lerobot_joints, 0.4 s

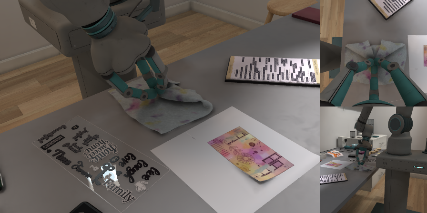R joints 111 -12 47 111 35 50 -19, -20 -288 35, 47 1 -88, -43 -87 -24, 0, tips 0 -9 179, 9 4 181, -8 7 179. Camera -327 -810 404, 43 70 -57, 82 -57 -9
{"j1.pos": 111.3, "j2.pos": -11.5, "j3.pos": 46.9, "j4.pos": 111.3, "j5.pos": 34.5, "j6.pos": 50.3, "j7.pos": -18.6, "grip.pos": 0, "thumb_x.pos": 0.0, "thumb_y.pos": -8.9, "thumb_z.pos": 179.3, "index_x.pos": 9.2, "index_y.pos": 4.2, "index_z.pos": 181.2, "middle_x.pos": -7.9, "middle_y.pos": 6.8, "middle_z.pos": 179.5}

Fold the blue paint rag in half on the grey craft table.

{"j1.pos": 111.3, "j2.pos": -11.5, "j3.pos": 46.9, "j4.pos": 111.3, "j5.pos": 34.6, "j6.pos": 50.3, "j7.pos": -18.7, "grip.pos": 23, "thumb_x.pos": 0.0, "thumb_y.pos": 23.4, "thumb_z.pos": 156.0, "index_x.pos": -32.8, "index_y.pos": -19.1, "index_z.pos": 142.1, "middle_x.pos": 29.1, "middle_y.pos": -16.5, "middle_z.pos": 143.6}
